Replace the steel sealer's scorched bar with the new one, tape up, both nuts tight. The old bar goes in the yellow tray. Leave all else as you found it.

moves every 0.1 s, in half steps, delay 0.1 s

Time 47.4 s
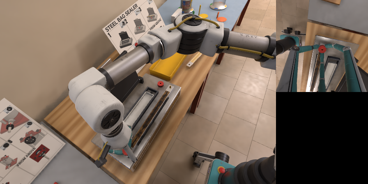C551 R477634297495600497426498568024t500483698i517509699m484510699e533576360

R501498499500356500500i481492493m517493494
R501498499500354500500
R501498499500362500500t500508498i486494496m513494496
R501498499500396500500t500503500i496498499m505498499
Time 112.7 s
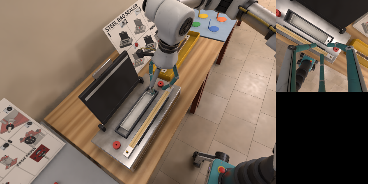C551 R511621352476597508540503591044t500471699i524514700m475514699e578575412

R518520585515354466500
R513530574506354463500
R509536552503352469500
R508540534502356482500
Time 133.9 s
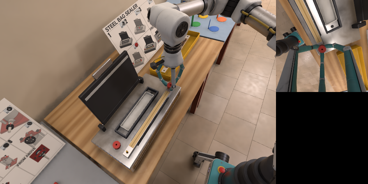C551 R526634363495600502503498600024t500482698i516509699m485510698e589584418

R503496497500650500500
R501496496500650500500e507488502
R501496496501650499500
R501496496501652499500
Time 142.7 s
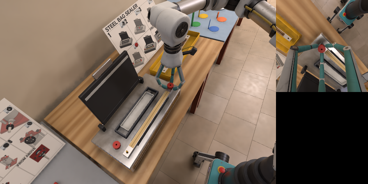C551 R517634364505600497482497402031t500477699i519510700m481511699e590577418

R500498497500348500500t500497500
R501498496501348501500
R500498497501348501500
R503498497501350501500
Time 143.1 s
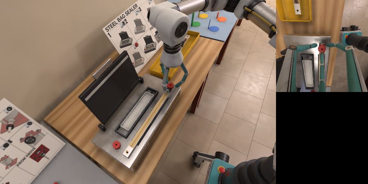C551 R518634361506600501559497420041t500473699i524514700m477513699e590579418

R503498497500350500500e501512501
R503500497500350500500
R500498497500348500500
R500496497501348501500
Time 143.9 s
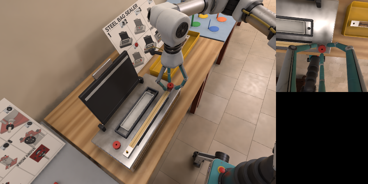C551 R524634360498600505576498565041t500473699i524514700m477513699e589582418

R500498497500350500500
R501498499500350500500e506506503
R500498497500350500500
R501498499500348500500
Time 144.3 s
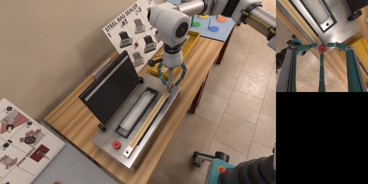C551 R526634363495600502505498600041t500473699i524514700m477513699e589584418

R500498497500348500500
R500498497500348500500
R500498497500348500500
R500498497500348500500e501508501
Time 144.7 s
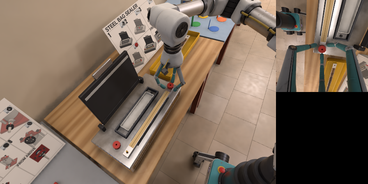C551 R525634366495600498430498572041t500473699i524514700m477513699e589585418

R503498497500348500500t500505500i495497500m505498500
R501498499500350500500t500510500i491494500m509495500
R501496499500374500500t500503500i495497499m505497499
R500498497500418500500t500500501i499500500m501500500
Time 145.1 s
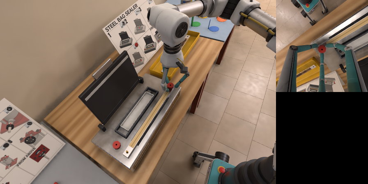C551 R522634367498600495400498498031t500478699i519511700m481511699e588587418

R501498496500458500500t500502500i496497499m504499499
R501498496t500509498i489493497m510494497
Rt500514495i483490494m516490494
Rt500514495i483489493m518490493
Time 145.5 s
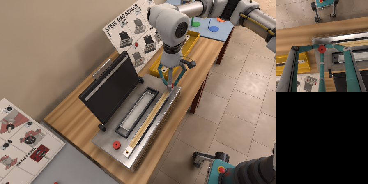C551 R520634367500600494407498463026t500481700i516510699m483510699e588587418

hold
R501496496500508500500t500515495i480487492m520489492
R501496496500542500500t500519493i474484489m526485489
R501496496500584500500t500520493i474483488m527485489e507492502
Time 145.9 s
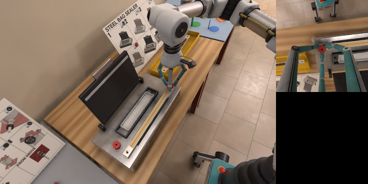C551 R520634367500600494407498464024t500482699i515510699m484509699e588587418

R501496496500616500500i473483488
R501496496501632501500t500516495i477485490m523487491
R501496496501638501500t500513496i481488492m518489493
R501496496500640500500t500515495i478486491m521487492
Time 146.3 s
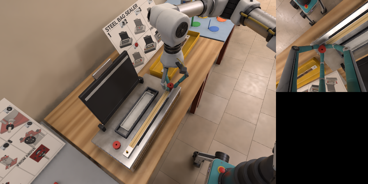C551 R523634367497600495402498522024t500482698i516510699m485510699e589586418

R501496496500640500500e508492503
R500496497500640500500
R500496497500640500500
R500496497500640500500
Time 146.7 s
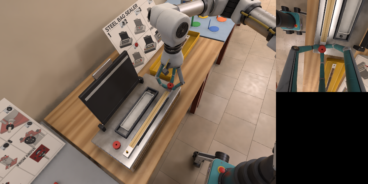C551 R525634365494600499444498583024t500482698i516510699m485509699e589585418

R500496497500640500500e508490503
R500496497500642500500
R500496497500642500500
R501496496500642500500
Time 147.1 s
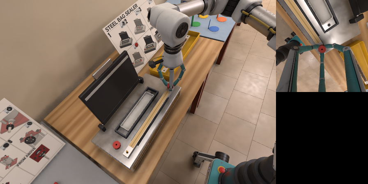C551 R526634362495600503517498599024t500482699i516509699m485509699e589584418

R501496496500640500500
R501496496500640500500e507490502
R501496496500640500500
R500496497500640500500
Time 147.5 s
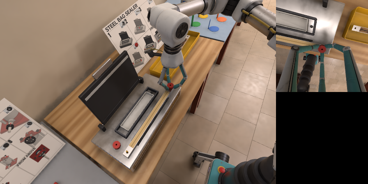C551 R524634360499600505580498560024t500482699i516509699m485509699e589583418

R500496497500640500500
R501496499500640500500
R501496499500640500500e506490500
R501496499500640500500i476488490
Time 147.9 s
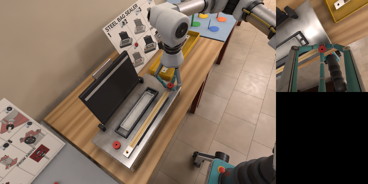C551 R521634359503600505599498488024t500481699i516509699m486509699e589581418

R501496499500636500500
R503496497500632500500t500517495i474491490m519483491
R503496497501622499500t500519494i470491488m521480489
R503496497501614499500t500520493i468492487m521477488e507488502
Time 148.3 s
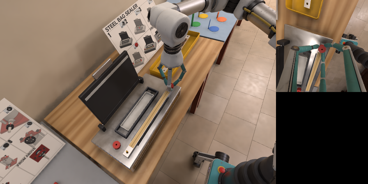C551 R518634360505600502566498425023t500482698i517505699m488513699e590580418

R501496496500600500500i468494487m520476488
R501494496500588500500i468496488m519474488
R501494496500572500500i467497488m518472488
R501494496500556500500i467499488m517471488
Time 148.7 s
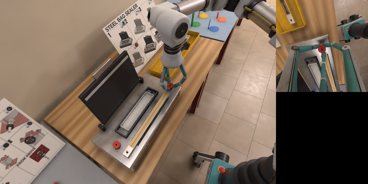C551 R517634362505600499519498402023t500482698i517503698m489514698e590578418

R501494496500536500500i466500488m516469488
R501494496500520500500
Rt501519494i465502488m515467488
Rt501519494i465503488m515466487
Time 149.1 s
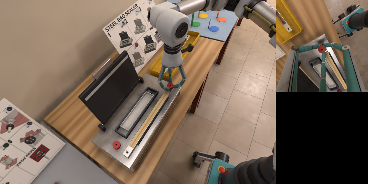C551 R517634363505600498500498400023t500482698i517503698m489514698e590577418

hold
Rt501520493i465504488
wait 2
R499492496t501520493
Rt501519493
Rt501519493
Rt501520494
Rt501520494
Rt501520494
Rt501520494
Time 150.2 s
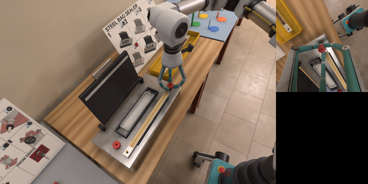C551 R517634363505600498500498400023t500481699i516503698m489514698e590577418

R501492496500496500500t501510497i484497495m510486495
R500492497500480500500t500500499i500499500m500500501
R500492497500472500500t500499500i501501500m499500500
R501492496500472500500t500499500m498500500
R501488496500482500500t500499500i500502499m498500499
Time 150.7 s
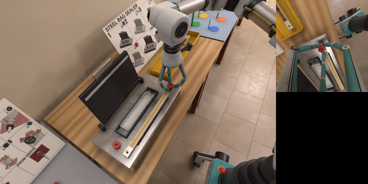C551 R517634363506600498510498400027t500479699i519504699m487515699e590577418

R499478496t500498500i501502500m498501500
R497462494500482500500t500492500i507507500m492502500
R493446490500460500500i506507501m491501501
R486436477504428507500t500496501i504506501m492499501
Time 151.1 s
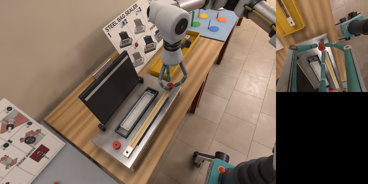C551 R517630362506600498518497402037t500474699i523509699m482516699e589577418

R472430460512396519500i501504500e482470487
R458438443519376529500i500502500m498499500e476470484
R443452424525364534500e466474480
R432470413528360532500
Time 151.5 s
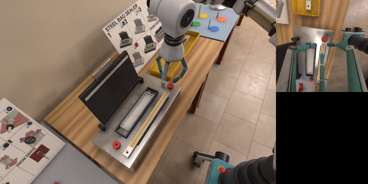C551 R513620354495600505566507425044t500472700i525514699m476515700e586572416

R424484407531358529500
R421494404534360523500
R420498403536362520500
R419498405538362516500
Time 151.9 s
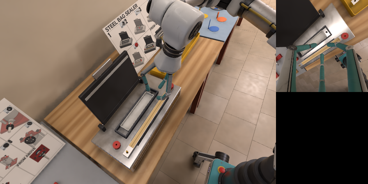C551 R504618339474596509596526494044t500472700i525514699m476515700e577570410

R418496407539364512500e431498452
R417496408541364508500e429494444
R415496407542364504500
R414494405542364498500
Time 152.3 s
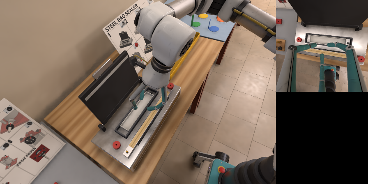C551 R494619326463593506572525565044t500472700i525514699m476515700e565570402

R412494404543362492500
R411500405541362488500
R412506407538362485500
R418518412536360479500
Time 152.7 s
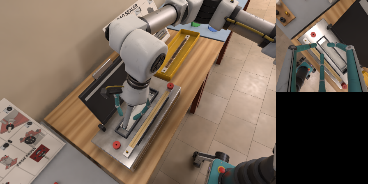C551 R482619314466594500508503600044t500472700i525514699m476515700e551569389

R428530422532358475500
R440542438527358471500
R454550455522356465500
R471546473516372471500
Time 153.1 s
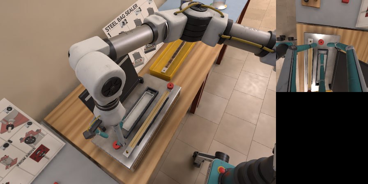C551 R469623306482598496437492577044t500472700i525514699m476515700e538571369

R486538483510398479500
R497526491504432490500
R501514496501462499500
hold
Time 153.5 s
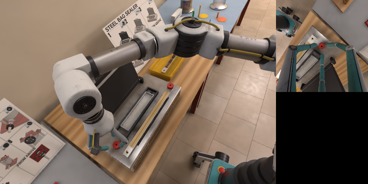C551 R465629304497600496406498533044t500472700i525514699m476515700e532575356

hold
R501498499
hold
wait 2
R501500499
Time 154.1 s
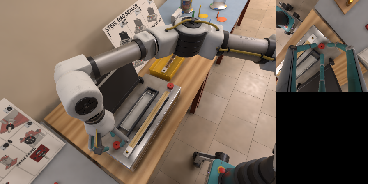C551 R464629305496600495404498528044t500472700i525514699m476515700e532576357

hold
R503502500
hold
hold
hold
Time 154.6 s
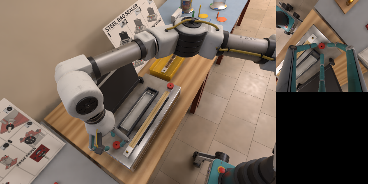C551 R465630305496600495404498529044t500472700i525514699m476515700e532576357

hold
R501510499
R501524499
R503538500
R503544500
R503540500
